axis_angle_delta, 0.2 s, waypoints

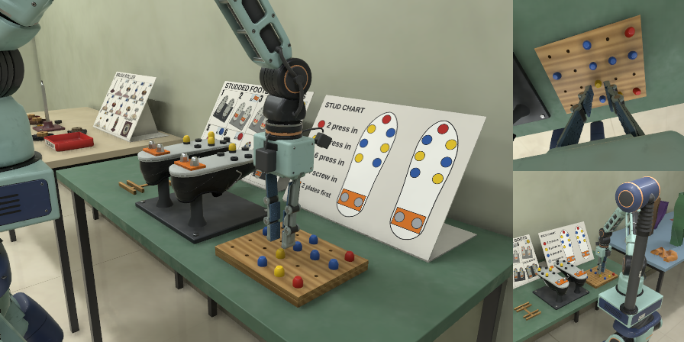R 443 -222 58, -1 1 -100, 4 -100 -1, 27. Base. Camera -37 -772 404, 58 76 -30, 79 -61 0

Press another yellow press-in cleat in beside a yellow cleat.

position: 0.0 0.1 -0.2; rotation: -0.80 -0.32 -0.50 0.2
base: 0.0 0.0 0.0
